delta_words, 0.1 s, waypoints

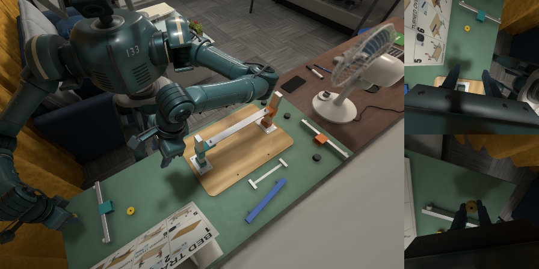R -459 637 100, 0 100 0, -88 0 47, 24. L -137 457 234, -35 93 -7, -50 -12 86, 50. Base. Camera 697, -3 83 55, 100 4 0

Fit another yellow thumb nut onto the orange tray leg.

R up 1 tipnear 1 close 24 L left 5 down 5 near 4 tipaway 2 ccw 5 B500500500
